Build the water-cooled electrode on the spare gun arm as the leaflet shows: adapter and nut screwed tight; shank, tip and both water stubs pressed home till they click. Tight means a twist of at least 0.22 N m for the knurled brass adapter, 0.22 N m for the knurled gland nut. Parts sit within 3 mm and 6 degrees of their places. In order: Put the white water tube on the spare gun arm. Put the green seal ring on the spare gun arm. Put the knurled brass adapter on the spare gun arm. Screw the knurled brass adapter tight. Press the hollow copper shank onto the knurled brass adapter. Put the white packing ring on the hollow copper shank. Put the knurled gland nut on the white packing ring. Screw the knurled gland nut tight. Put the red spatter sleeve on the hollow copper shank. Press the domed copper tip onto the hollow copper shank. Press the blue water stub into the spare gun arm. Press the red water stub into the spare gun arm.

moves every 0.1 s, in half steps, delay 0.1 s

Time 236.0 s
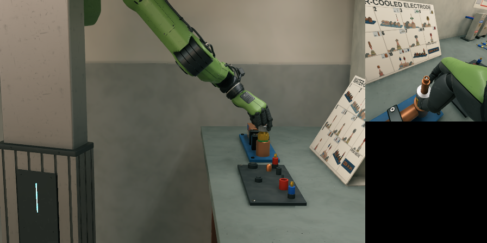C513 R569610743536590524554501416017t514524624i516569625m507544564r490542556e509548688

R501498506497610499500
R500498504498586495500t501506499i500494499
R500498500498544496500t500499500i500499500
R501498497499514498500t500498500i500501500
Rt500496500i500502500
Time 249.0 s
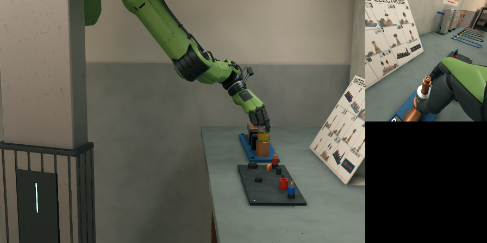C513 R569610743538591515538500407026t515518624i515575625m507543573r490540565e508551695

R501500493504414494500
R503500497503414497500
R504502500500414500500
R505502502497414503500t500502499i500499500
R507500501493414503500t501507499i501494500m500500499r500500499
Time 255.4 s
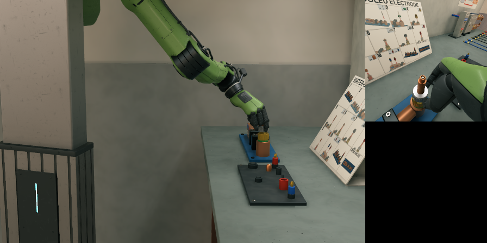C513 R567610741536591521550500414009t506530622i515565624m507544563r489543556e508550691

R514500507502506499500t504493502i501502500
R511500506t505492502i501502500
Rt505494501i501503500
Rt506494501i500505500m500499505r500498504
Rt508494501i499506500m500499507r500499505
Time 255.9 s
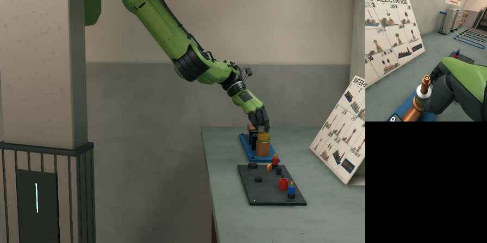C513 R568611743538591515536500407019t507523623i516570625m507544563r490543556e508551696

Rm499499508r499499506
R501498497500492500500t504498501i500502501m499500506r500499506
R501500497499480498500t501500501
R502500495501456497500m500500502
R502500495502434495500i500499500r500500501
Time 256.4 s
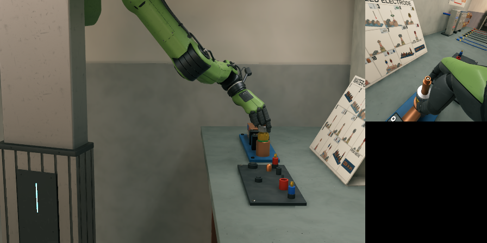C513 R569610743537591517542500409027t515518624i515576626m506543573r490540565e508550693

R502500495504422494500m500500501
R502500495505420496500
R503502497502420499500r500500501
R504502500497418503500
R505500502495420502500
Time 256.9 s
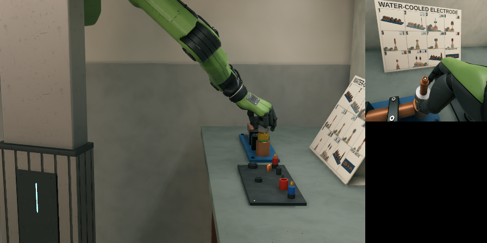C513 R569610742520589540590499456026t515518625i515575626m506543574r490540566e515533673

R505500502493422503500
R506500499495430502500
R504498500498442501500
R502498499500464500500
R500498500500486500500
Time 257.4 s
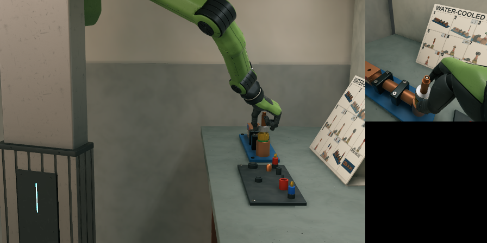C513 R570610742491592539598501522026t515518625i515575626m506543574r490540566e523516671

hold
hold
hold
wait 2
R499500503
hold
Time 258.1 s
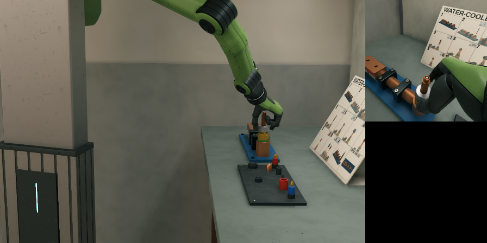C513 R570610742488592538596501528026t515518625i515575626m506543574r490540566e524516671

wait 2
R498500501t500505500i500494500
R498500501500502500500
Rt500506500i500494500
R498500501500502500500t500505500i500499500
R498500501500504500500t500501500i500498500
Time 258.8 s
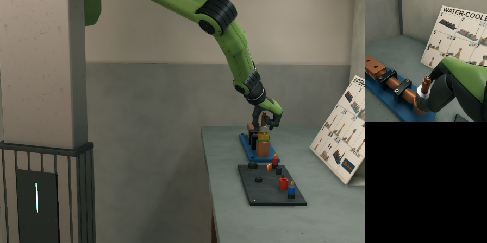C513 R569610742489592538596500527020t515522625i515571626m506543574r490540566e524516671

R500498500500508500500t501511497i501486497m500500499r500500499
R498500501500520500500t502522493i503475492m500500497r500500497
R498500501500532500500t504531489i505468488
R496500500502540499500m500500497r500500497
R496498500504544498500t506531489i501469487m500500497r500500497
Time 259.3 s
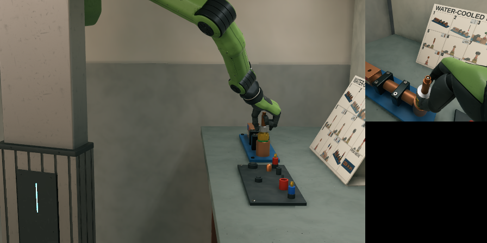C513 R569610742494592540599501513016t513525624i519569626m506543571r490540564e523518671

R495498504506546499500t507530489m500500497
R496498506505546498500t509529489i492469486m500500497r500500497
R497498503503544497500t512528490m500500497r500500497
R500498500503544497500t514527491m500500497
R499500492502546499500t515527491i501468487m501500497r500501497
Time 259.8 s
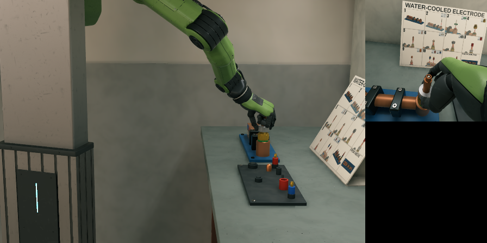C513 R569610744512590542596500472013t510528623i520569626m506543567r490540560e517528671

R496500486500542500500
R496500486498528501500t516529490i503470488m500501498
R494500492500512500500t514531489r499501499
hold
R497500499
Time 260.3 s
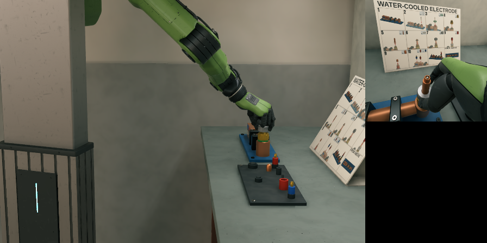C513 R569610743524589538585500448016t514525624i515568626m506544563r490541557e513536675

hold
hold
R497498499500510500500
R497498499500520500500
R497498499498522501500
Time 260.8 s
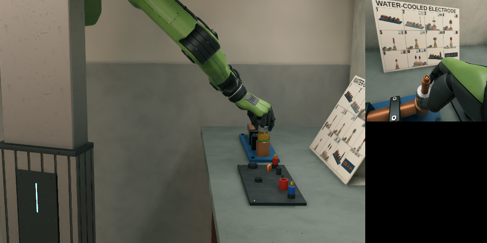C513 R569610743525589538584500446016t515525624i516568625m506544563r489542556e513537675

R496498500498518501500
hold
hold
hold
hold
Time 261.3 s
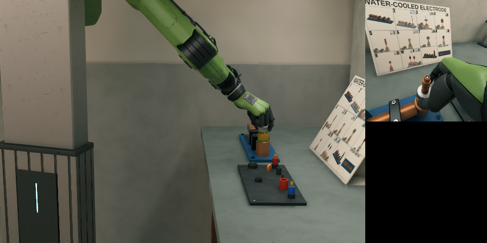C513 R569610743528590534577499437016t514525624i516568626m506544563r489542556e511541678

Rt508524492i502477492m500501500r500501500
Rt503508498i500492498m500501500
Rt499499500i500501500m500499500r500499500
Rt500498500i501502500m500499500r500499500
Rt500497500i500503500
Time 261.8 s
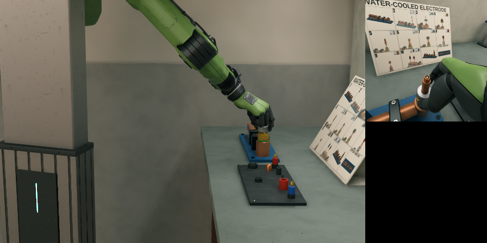C513 R569610743528590534577499437018t515524624i516569626m506545563r489543556e511541678

Rt501497500i501504500
Rt500492500i499509500m500500505r500499504
Rt500494500i499506500m500499507r500499505
Rt500496500m500500508r500500507
Ri499500500m500500506r501499506
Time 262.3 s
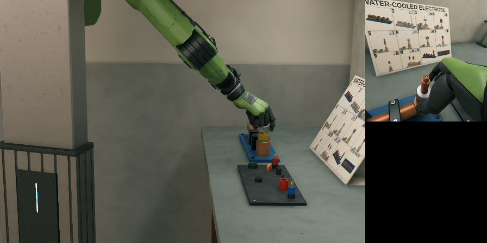C513 R568610743529590534577499436028t515518624i516577626m506544566r489541558e511541678

R500500500m500500504
hold
Rr500500501
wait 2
R488482483500496496500
R475460469501490493500m500500501
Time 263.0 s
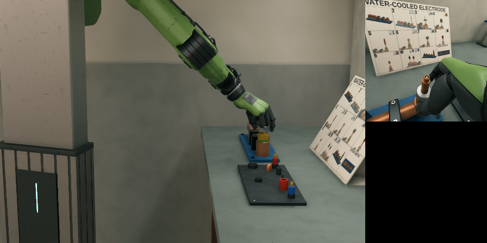C513 R569610743529590534577499436030t515515624i515578626m506543574r490540566e511541678

R466438469498482490500
R463428481496476491500t500504500i500496500
R453436508496468495500t501506499i501493499m500500499
R447454533495460502500t500503500i500497500m500501500
R451488537496458511500t501506499i501493499m500500499
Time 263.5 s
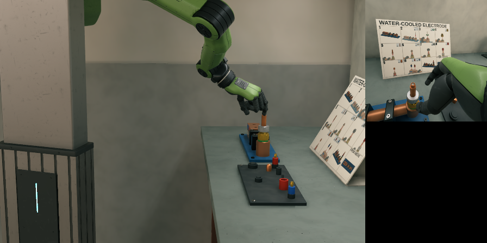C513 R560595738528588537587493451026t515518624i515575626m506543574r490540566e524516671

R458516530497462517500t500500501i500501500m500500501
R476518515499476512500
R491508504
R497502499t500499500
hold
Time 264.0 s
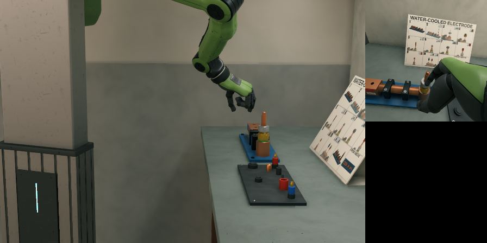C513 R551595745510591541597500476023t515520625i516574625m506543575r490540566e528507674

hold
B499500494
B498500483
B497500470
R500498496 B496500459
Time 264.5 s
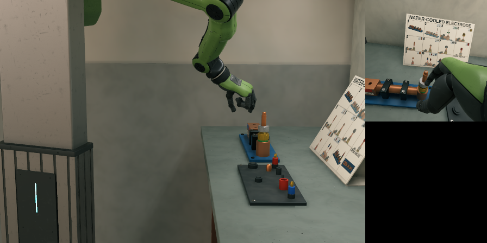C513 R551595743511591540597500475024t515519625i516574625m506543575r490540566e528507671

B494500449
B493500440
R499500498 B492500432
B492500427
B491500422
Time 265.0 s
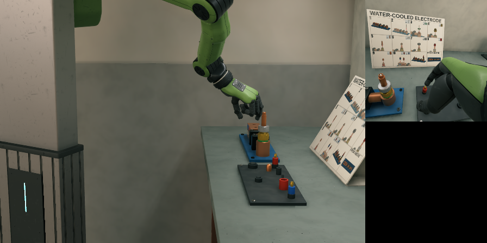C513 R553595711518591537590500456024t515519625i516574625m506543575r490540566e517506647

B490501420
R500498500500500500500 B490501419
B491500421
B491500425
R499500503 B492500430
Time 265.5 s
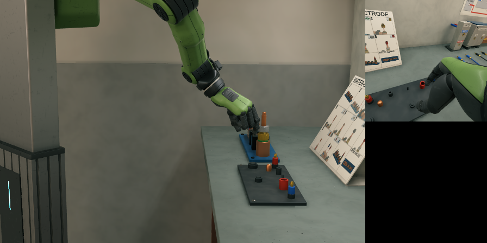C513 R545595665528591531574500432024t515519625i516574625m506543575r490540566e493505615

B493500437
B493500446
B494500457
B496500467
R502500504 B498500480
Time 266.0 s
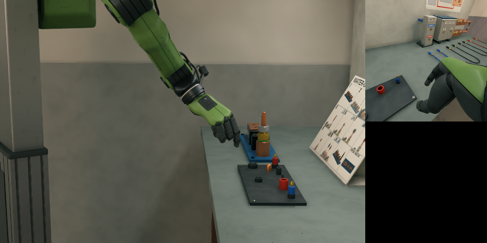C513 R531595636534591524558500419024t515519625i516574625m506543575r490540566e468505596

R502500505500500500500 B499500492
hold
hold
hold
hold
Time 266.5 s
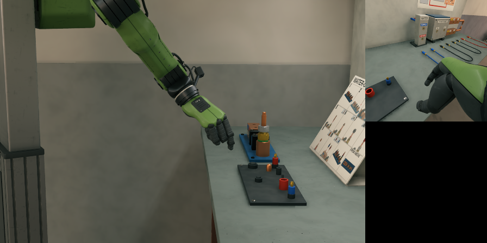C513 R527595629535591523554500416024t515519625i516574625m506543575r490540566e463506593

R500500500
hold
hold
hold
R519512509502494499500
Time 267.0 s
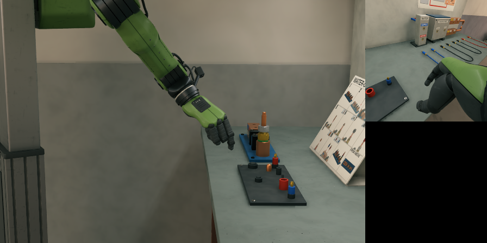C513 R527595629535591523554500416024t515519625i516574625m506543575r490540566e463506593

R539526520504488498500
R555536530503486497500
R567540538500486496500
R576544543498488496500
R581546545497490499500
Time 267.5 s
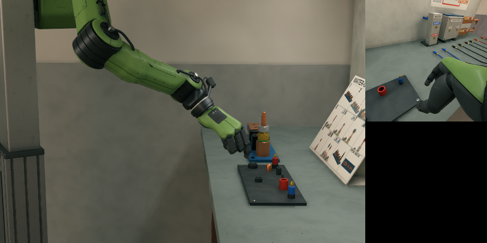C513 R540604636535590527563500422024t515519625i516574625m506543575r490540566e452530600

R581546545498492501500
R578544542498492501500
R572542538499492503500
R564538535501494502500
R550528528501496502500
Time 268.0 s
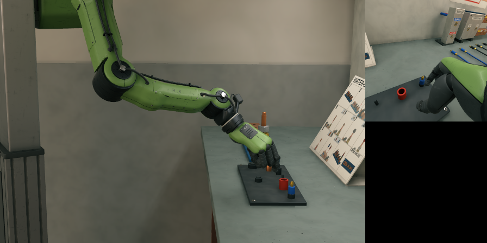C513 R560617647531591529568499427024t515519625i516574625m506543575r490540566e459554624

R535520519500496500500
R518510510
R505502502500498500500
hold
hold
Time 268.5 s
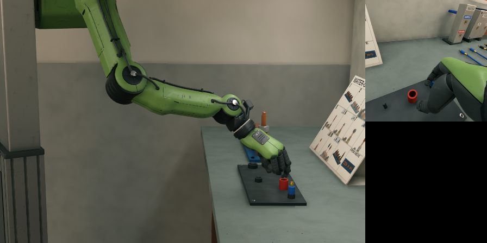C513 R566620651530591530570500429024t515519625i516574625m506543575r490540566e465557634

hold
hold
R513508514500498500500
R524518524500494500500
R528528527500492500500
R521536521500490500500t500505500i500497500
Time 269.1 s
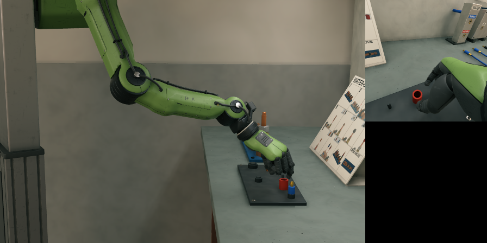C513 R569622653529591531572500431024t515519625i516574625m506543575r490540566e468558638

R509534511500492500500t500506500i500496500
R503526501500496500500
R499514498t500505500i500496500
Rt500504500i500496500
R500500500t500504500
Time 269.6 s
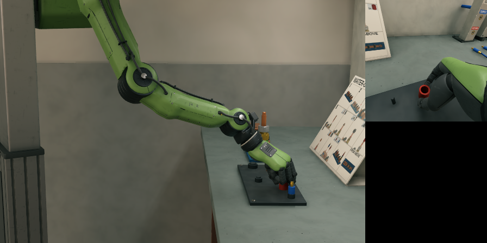C513 R572630656527591532576500435015t515526625i516569625m506543575r490540566e472559644

Rt500505500i500496500
Ri500496500
Rt500502500
Rt500505498i500495498m500500499
R500496500t501512496i501489497m500500497r500500497
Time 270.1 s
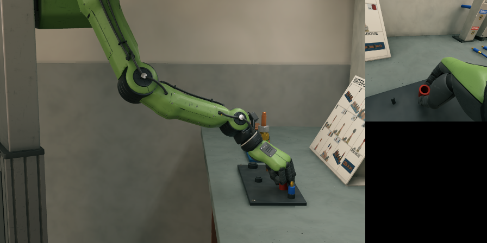C513 R572630656527591532576500435010t515530625i516566626m506543575r490540566e472559644

R500482504t501518494i502484495
R500468511500502500500t501516495m500500497r500500497
R498462534500498500500t501516495i502484495m500500497r500500497
R497462561500490500500m500500497
R495462581500486500500m500500497r500500497
